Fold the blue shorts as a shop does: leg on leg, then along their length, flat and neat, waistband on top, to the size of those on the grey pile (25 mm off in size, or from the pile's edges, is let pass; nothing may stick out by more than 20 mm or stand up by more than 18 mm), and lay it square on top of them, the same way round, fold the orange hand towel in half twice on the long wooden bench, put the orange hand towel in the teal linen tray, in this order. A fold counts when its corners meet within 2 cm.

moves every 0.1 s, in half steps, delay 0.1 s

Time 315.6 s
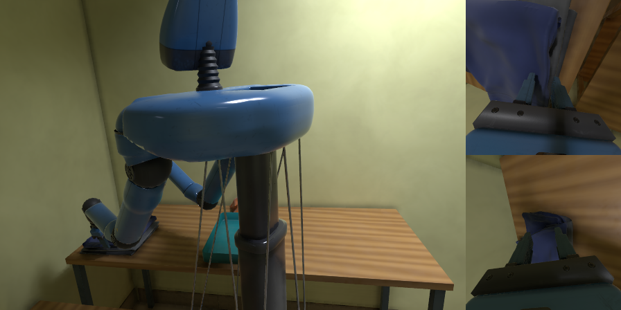C514 R383637609457587524588546491045e464621550 L347667549500594535479534408034e403614471

hold
hold
L499498494500500500540
L498498486500500500540
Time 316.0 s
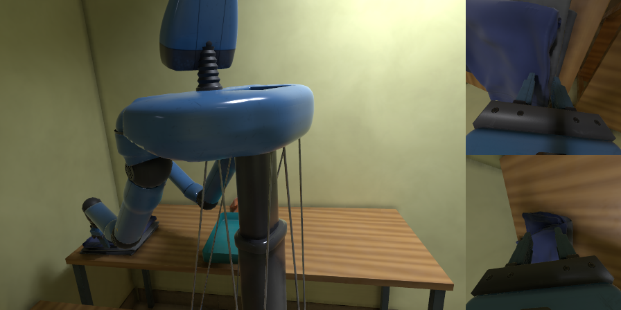C514 R383637609457587524588546491045e464621550 L347667549500594534479534408034e403614471

L495496473501500498540
L493492464501500498540
L492480461500502500535
L493468464
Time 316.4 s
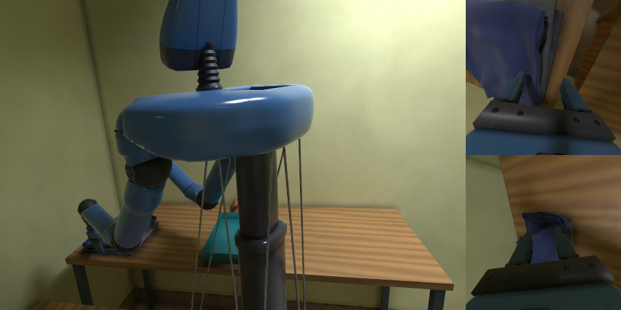C514 R383637609457587524588546491045e464621550 L345665542500594535479534408075e403617468

L495466473500504503500
L497470488501510508500
L500480497502518514500
L502490504502524517500
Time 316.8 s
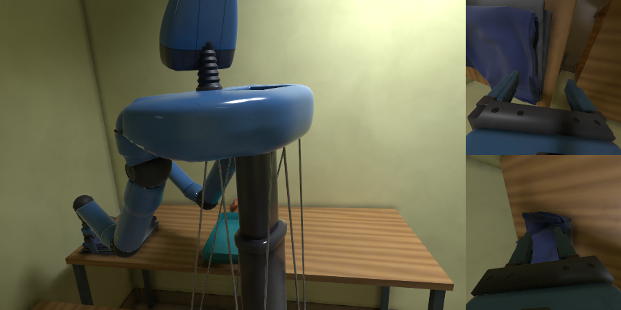C514 R383637609457587524588546491045e464621550 L344658538498593536472534410092e404619465

L504496508501526518500
L505496509501526521500
L507496511501526521500
L506496512502528520500
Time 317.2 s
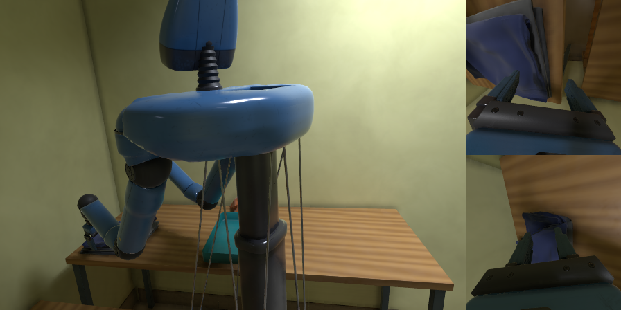C514 R383637609457587524588546491045e464621550 L345657539491592538450529418092e407620464

L506496512502528520500
L506496512501526521500
L506496512501526521500
L507498511502526520500
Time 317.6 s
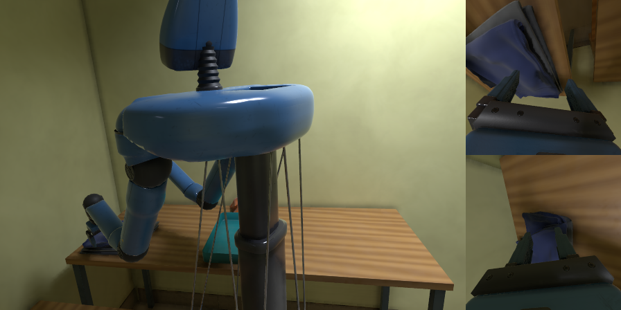C514 R383637609457587524588546491045e464621550 L346656542485590541430520431092e410622463

L504498511502526520500
L503498510502526520500
L502498507505526517500
L503498505506528512500
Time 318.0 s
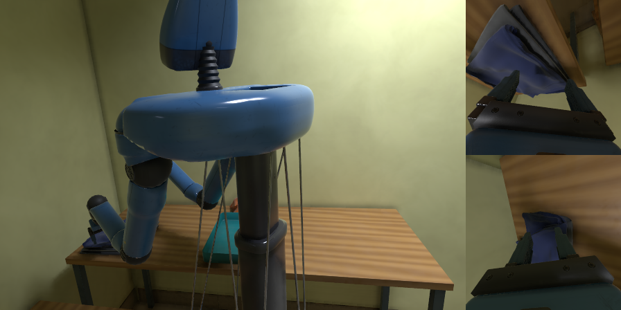C514 R383637609457587524588546491045e464621550 L347656544481587546416510447092e412624462

L503498505507530511500
L502500504508532509500
L502504504509532507500
L502504504509530507500
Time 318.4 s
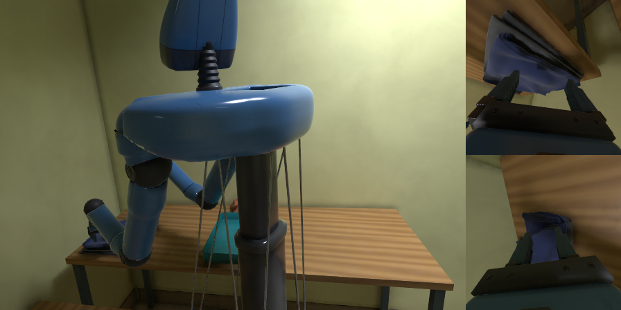C514 R383637609457587524588546491045e464621550 L348656545487583555405505469092e412625460

L502504504508530506500
L500504503508532506500
L500504503508532509500
L499506502508530509500
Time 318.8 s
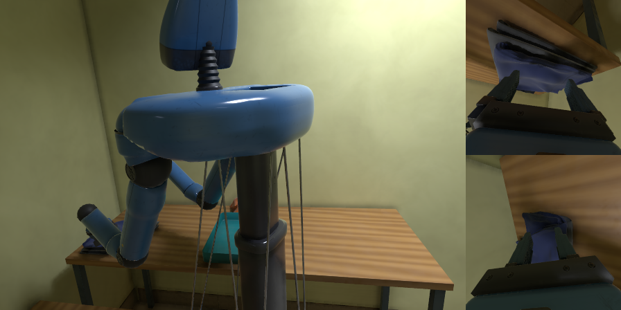C514 R383637609457587524588546491045e464621550 L348657546496578562400501493092e410624459

L499506502508528506500
L500506500506524505500
L500506500505516504500
L500502500503510502500
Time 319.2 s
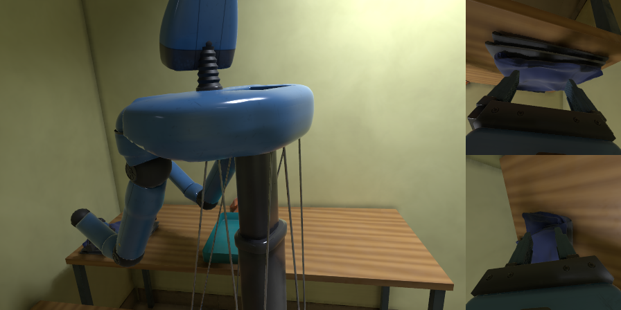C514 R383637609457587524588546491045e464621550 L348659547505575566401496512092e407623458

hold
hold
hold
R496500499499500502460 L502500504498498503460
R490500497499500502460 L505500507495498506460
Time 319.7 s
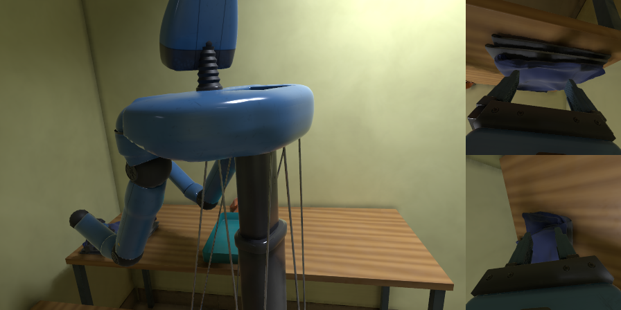C514 R383637609457587524588546491045e464621550 L348659547507574567401495515092e407622459

R482502496498500503460 L509498512491496511460
R474506497498500506500 L509496517486494517500
R470510497497500508467 L512498520481494521500
R468512495495500506500 L514498521480494522460
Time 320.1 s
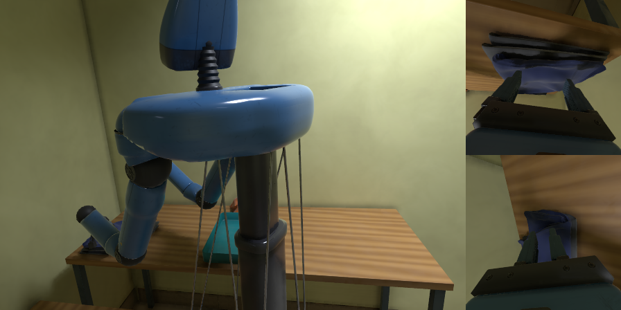C514 R379638608455586523587548490018e463620551 L349659549498579562402488513076e409623460

R469514494495500506500 L512498520479492524460
R472518493497500508500 L511498519480492525460
R477524494495500509500 L510498516480492525460
R479526494495500509500 L510496513480492525460
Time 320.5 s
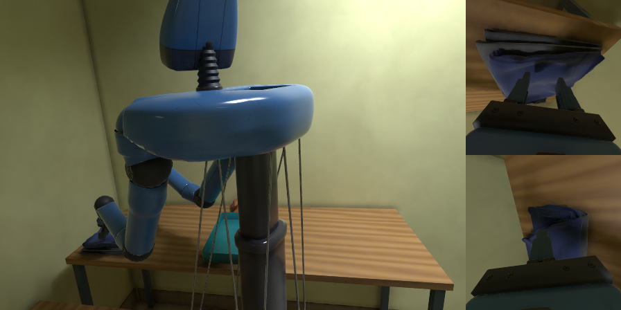C514 R373640607451585520585552488000e461619551 L352659553483585550404474511052e414623465

R482528496497500508500 L510496510479492524462
R484530495495498506500 L511498509479492524500
R488532496495498506500 L509498505480492525500
R491534498497500508500 L508498503480492525500
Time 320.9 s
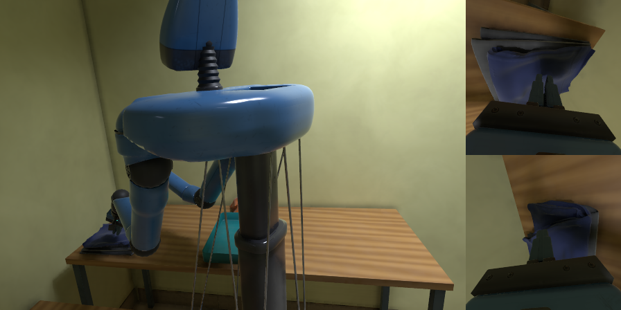C514 R368647606446582516581556486000e462619550 L354658556462586533411456511001e418622470

R494534498495500509500 L507498501480492522500
R494534498495500509500 L508498499480492522500
R497540498496500505500 L507506498485494519500
R500544497498500503500 L507518498489496514500
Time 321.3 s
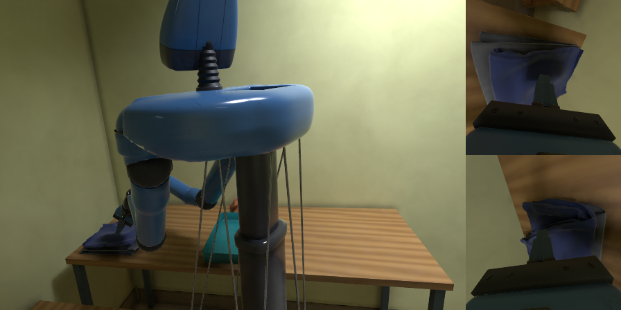C514 R366655606441579513578561485000e464621550 L356658557445582517419443514000e422620475

R502540497 L507530498
R506532499 L506534499
R504522501 L504528498
R503512500 L503518500
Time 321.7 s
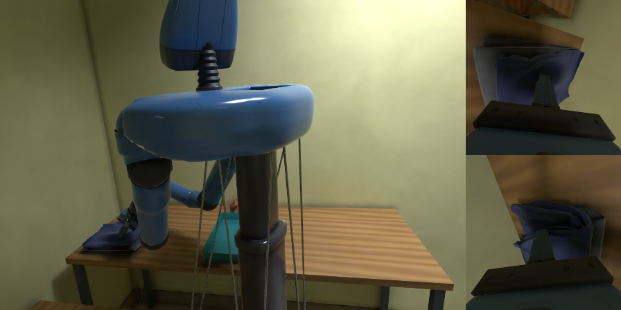C514 R366664605440579512577562484000e465622549 L357663556440579512423438515000e424620476

R500506500
R500502500
hold
hold
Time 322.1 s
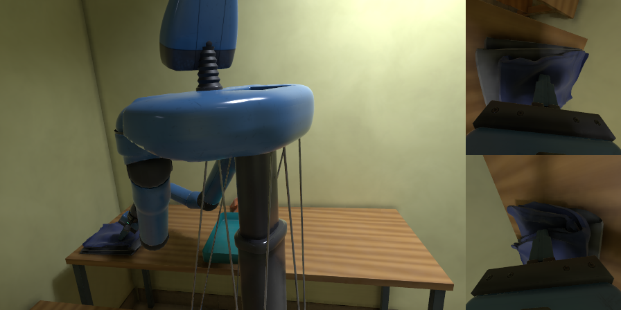C514 R367666606440579513577562484000e465622549 L357666556440579512423438515000e424620476

R503498500 L502500497
R505498497 L505498497
R512500494 L511498499
R518502494 L515498497
R522500494 L519500495
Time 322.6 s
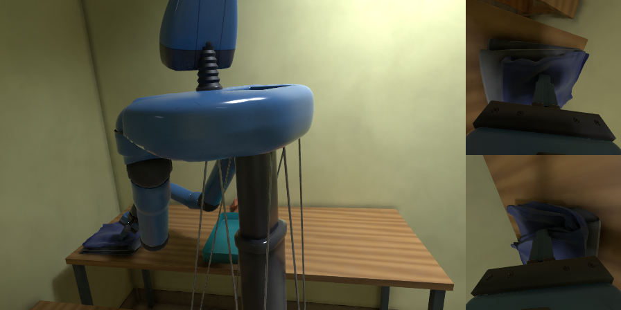C514 R367666605440579513577562484000e466623548 L358666556440579512423438515000e424621475

R523498493 L522500494
R523500493 L522502494
R523500493500498500500 L522502494
R523502493 L521500496
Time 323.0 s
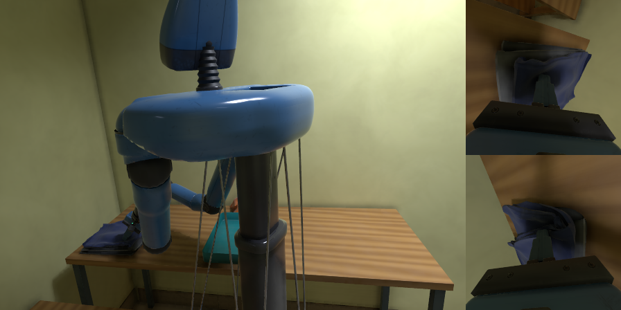C514 R373666604440579513577562484000e470625546 L363666555440579512423438515000e427623473

R522502494 L522500494
R524502496 L523500493
R525502494 L524498496
R525500494 L524500496
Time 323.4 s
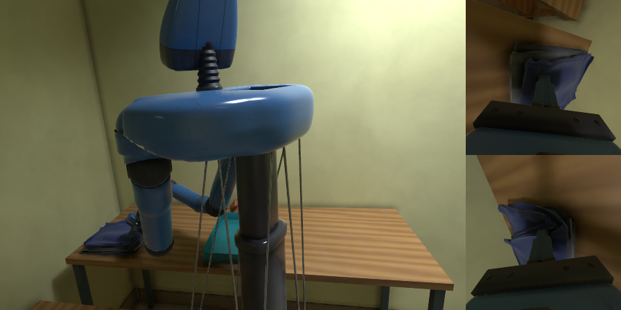C514 R378666602439579512577562485000e474627544 L368666554440579512423438515000e429624471

R524500496 L523502493
R524500496 L525502494
R525502494 L525500494
R525502494 L524500496
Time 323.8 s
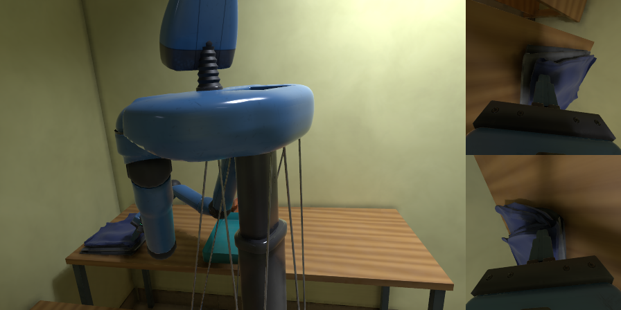C514 R383666601439579512577562485000e478629541 L372666553440579512423438515000e431626469

R524500496 L524502496
R521500496 L522502497
R517500498 L520500498
R512500497 L514500495
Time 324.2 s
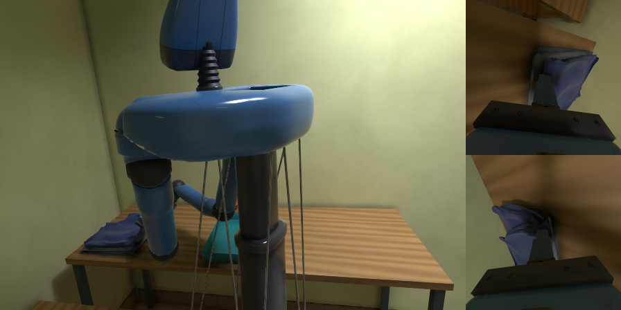C514 R388667600439579512577562485000e482631539 L378667552440579512423438515000e433627467

R507498498 L508500496
R503500500
hold
hold
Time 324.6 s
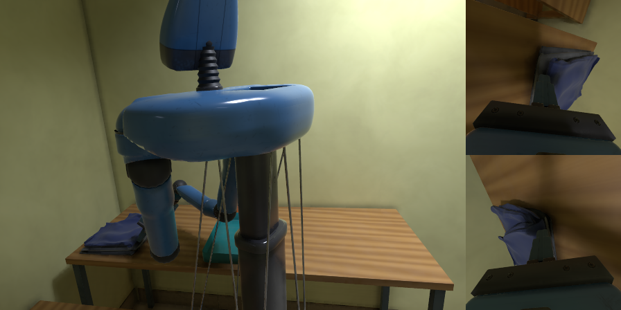C514 R390667600439579512577562485000e483631538 L380667551440579512423438515000e434627467

hold
R507496498500500500540 L506496499500500500540
R515492497500500500540 L514490498500500500540
R527486495500500500540 L525484497500500500540
R539480492500500500540 L537480496500500500540
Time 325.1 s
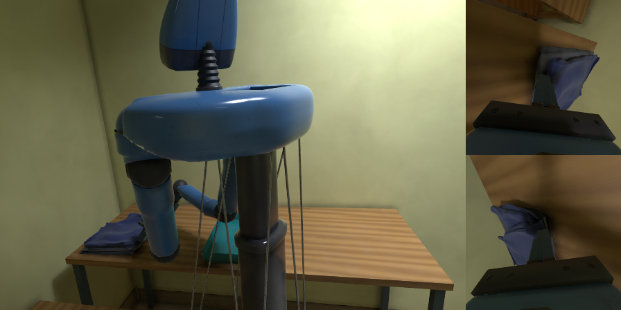C514 R391666600440579512577562485000e484631538 L381666551440579512423439515000e435627466

R547476491500500500540 L546474493500500500540
R549472493500500500540 L550472491500500500540
R535468497498500499540 L540474491504496498540
R518466499500500497536 L523482490509490495540
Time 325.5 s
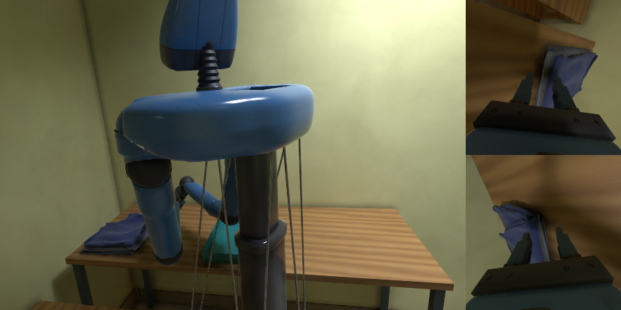C514 R401661598439579512577562485056e490633534 L391660550440579513423438515048e438628465

R507466501500500497500 L509488489516486492530
R500470500500500497500 L501492488522484492500
R497472500498500496500 L500492490523482490500
R500472500498500496500 L501492488521480489500
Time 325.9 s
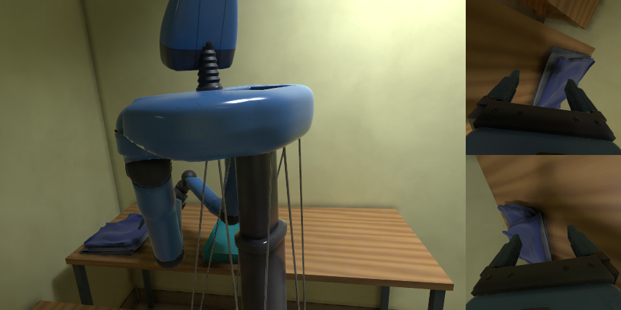C514 R404654598441580512578560484092e489633535 L395657547442580516419442501092e439630461

R502474501501500496500 L500492490523480490500
R499474502501500496500 L500496490523482490500
R497472500498500496500 L501496488523482490500
R497474500 L501494488523482490500
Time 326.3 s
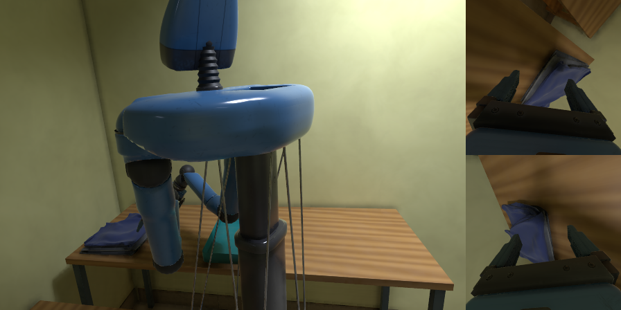C514 R404648598444582512580558484092e487632537 L395656545446581522416450479092e439631456

R498474503500500497500 L501496488521482489500
R498476503498500496500 L502496491521482489500
R496476502498500496500 L502498491523482490500
R495476503500500497500 L499498492523482490500
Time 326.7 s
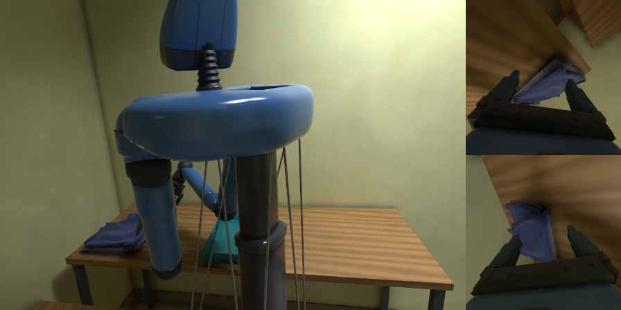C514 R403642599446583511581555483092e483631540 L395655543449581529417462459092e439632451

R493480505500500497500 L499498489519482492500
R493484505500500497500 L499496492518486494500
R498490503500500497500 L501498496512490494500
R500492503 L500498497508494496500
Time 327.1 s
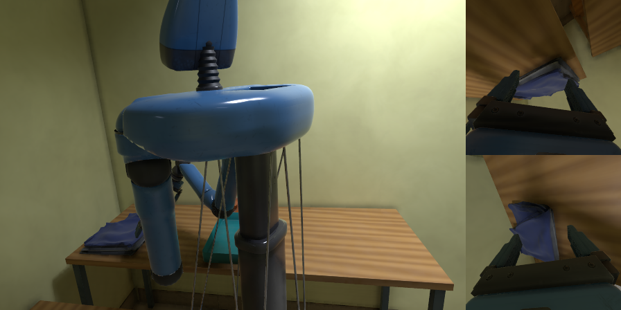C514 R402638600448585511583553483092e480629543 L395655541450579535421475444092e440634446

R499496502
hold
R500500500
hold
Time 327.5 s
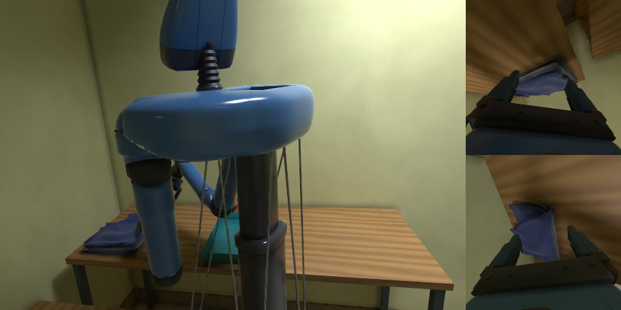C514 R402637600448585511583553483092e479629544 L395654540451579536422479441092e440634445

R501500498500500500460 L500500500500500500460
R498500499500502500460 L499500502499502502460
R495500496498504499460 L495496503496506502460
R491500495498510499500 L488492503493512505500
R488502496498514499467 L482490504489518507462
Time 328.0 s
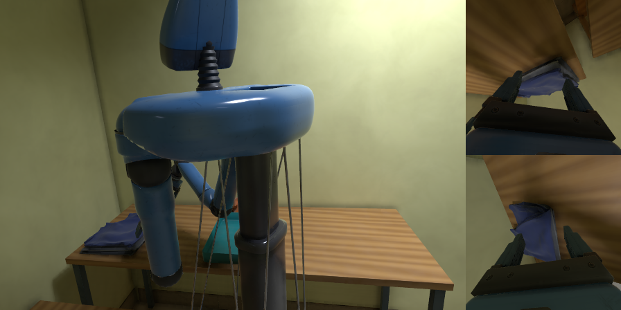C514 R401637600449585511583552480071e479629544 L394654541451579536420476444075e439634446

R485504496497516498500 L477486507488524509500
R482504496495518496500 L474484510487526510500
R482504494495520496500 L473484509486526512500
R482502494498520496500 L475486509486528512500
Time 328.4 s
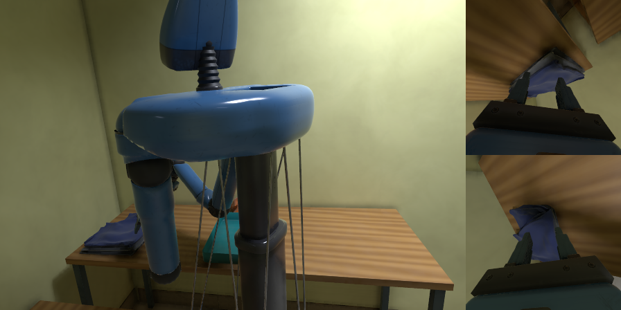C514 R398638599452587515581550468045e477628544 L389651543452579538414466462052e438633448

R484502495498520496500 L474484507487528510500
R482502494497520498500 L474484507487526510500
R482504494497520498500 L473484509486526512500
R482504494497520498500 L471484511486528512500
